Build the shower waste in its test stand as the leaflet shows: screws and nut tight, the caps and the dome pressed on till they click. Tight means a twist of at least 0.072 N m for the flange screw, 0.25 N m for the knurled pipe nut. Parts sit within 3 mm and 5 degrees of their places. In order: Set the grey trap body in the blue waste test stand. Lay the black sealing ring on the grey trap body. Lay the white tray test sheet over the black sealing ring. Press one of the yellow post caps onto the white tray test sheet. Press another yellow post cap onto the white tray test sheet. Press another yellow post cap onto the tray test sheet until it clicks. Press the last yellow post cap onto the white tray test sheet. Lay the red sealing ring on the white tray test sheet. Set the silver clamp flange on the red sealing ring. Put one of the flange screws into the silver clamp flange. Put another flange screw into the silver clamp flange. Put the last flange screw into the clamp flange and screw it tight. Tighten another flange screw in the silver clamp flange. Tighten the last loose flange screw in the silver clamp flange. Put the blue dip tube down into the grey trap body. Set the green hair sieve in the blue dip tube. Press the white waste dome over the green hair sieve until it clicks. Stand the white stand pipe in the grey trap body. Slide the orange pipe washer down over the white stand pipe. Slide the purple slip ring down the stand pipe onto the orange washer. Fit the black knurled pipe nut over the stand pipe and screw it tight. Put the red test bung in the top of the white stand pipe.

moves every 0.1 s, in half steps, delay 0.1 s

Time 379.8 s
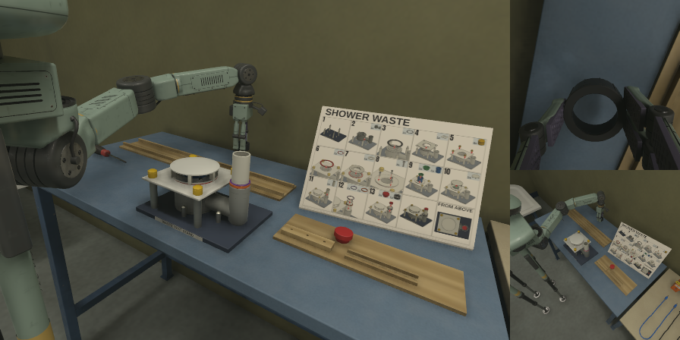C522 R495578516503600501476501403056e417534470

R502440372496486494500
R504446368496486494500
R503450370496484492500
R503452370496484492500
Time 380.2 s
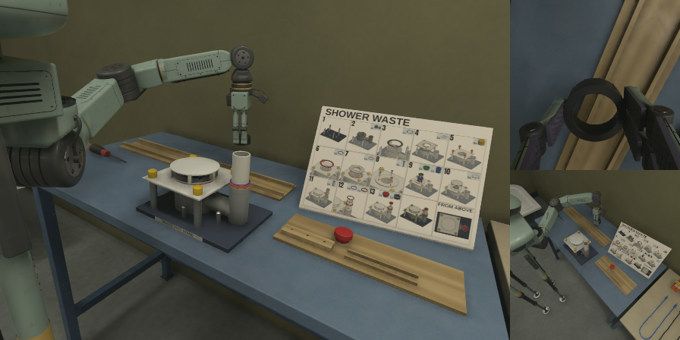C522 R496565490507600500485502401056e406527469

R501452370496484492500
R503452370496484492500
R502450366498482493500e498466487
R502450366498484493500e506460483
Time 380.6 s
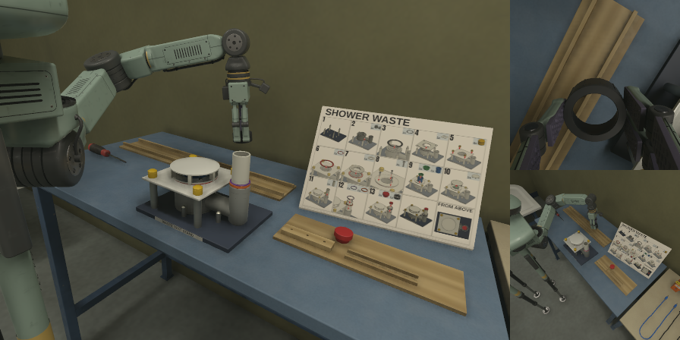C522 R496554460513599501498501400056e402518466

R503452364498484493500e521472488
R502456366498486493500e534482492
R502458366498486493500e544478489
R504464368499488496500e556480489
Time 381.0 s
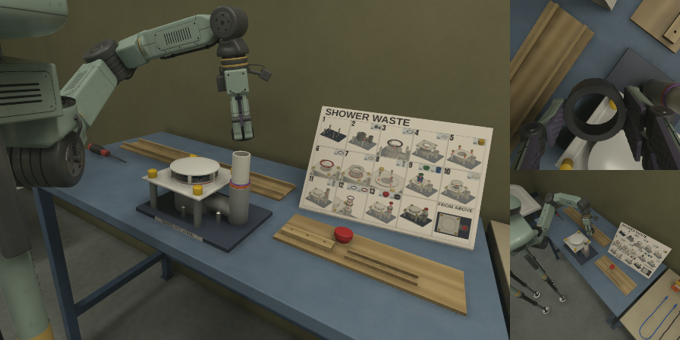C522 R497546436518598503508501400056e405514464

R503474377499490496500e560478484
R502498406499494497500e553494492
R501516433e546512501
R501532465498498499500e531524508
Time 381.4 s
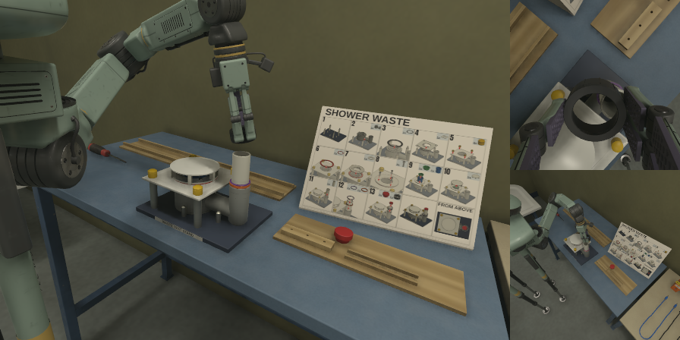C522 R497541412521598505516502401056e416509461

R501538490
R500538500
R500530500
R500518500
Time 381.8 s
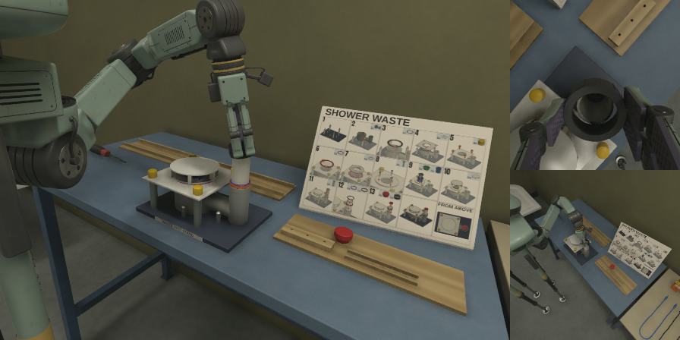C522 R497549407521598504517501401056e420514463

hold
hold
hold
R498504499
